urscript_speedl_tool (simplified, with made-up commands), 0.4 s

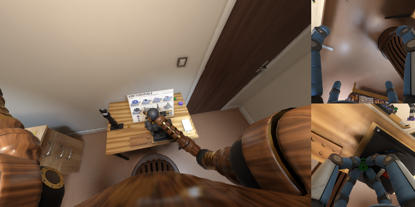R -17 891 318, -1 100 0, 100 1 -7, 24, tips 0 -21 178, 22 0 177, 0 22 178, -22 0 178. L -660 568 -193, 1 100 0, 19 -1 98, 195, tips 0 110 179, 110 0 179, 0 -110 179, -110 0 179. Base. Camera 988, 0 84 55, 100 0 0

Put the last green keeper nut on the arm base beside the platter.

right: speedl(in_tool([0.000, 0.000, -0.022, 0.00, 0.00, 0.02]), a=5)
right: rq_move(217)
right: set_thumb([0.000, -0.006, 0.003])
right: set_index([0.002, -0.001, 0.003])
right: set_middle([0.000, 0.003, 0.003])
right: set_ring([-0.003, 0.000, 0.003])
left: speedl(in_tool([0.000, 0.000, 0.000, 0.00, 0.00, 0.00]), a=5)
left: rq_move(0)
left: set_thumb([0.000, 0.000, 0.000])
left: set_index([0.000, 0.000, 0.000])
left: set_middle([0.000, 0.000, 0.000])
left: set_ring([0.000, 0.000, 0.000])
set_base([0.000, 0.000, 0.000])
